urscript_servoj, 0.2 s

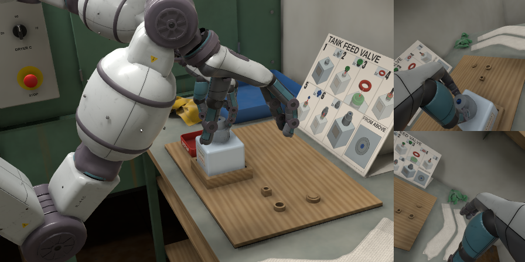R joints 38 -23 -10 128 -27 -111 -7, 601 -33 324, 1 0 -100, 100 0 1, 119, tips 21 -13 152, 30 130 154, 6 130 155. L joints 86 75 -90 112 64 -38 21, 631 362 168, 0 0 -100, -90 43 0, 16, tips 26 -32 153, 23 -83 155, 9 -56 78. Torso joints 520. Base. Camera 388 -864 732, 13 89 -43, 98 -18 -7
servoj([0.6596, -0.4066, -0.1727, 2.2284, -0.4741, -1.9451, -0.1280]) # right
rq_move(0) # right
set_thumb([0.021, -0.013, 0.152]) # right
set_index([0.030, 0.130, 0.154]) # right
set_middle([0.006, 0.130, 0.155]) # right
servoj([1.4955, 1.3170, -1.5634, 1.9551, 1.1256, -0.6606, 0.3582]) # left
rq_move(220) # left
set_thumb([0.026, -0.032, 0.153]) # left
set_index([0.023, -0.083, 0.155]) # left
set_middle([0.009, -0.056, 0.078]) # left
set_torso([0.520])
set_base([0.000, 0.000, 0.0000])

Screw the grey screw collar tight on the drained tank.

servoj([1.5067, 1.3123, -1.5699, 1.9128, 1.3242, -0.6289, 0.0811]) # left
rq_move(253) # left
set_thumb([0.023, -0.053, 0.147]) # left
set_index([0.027, -0.059, 0.147]) # left
set_middle([0.009, -0.056, 0.079]) # left
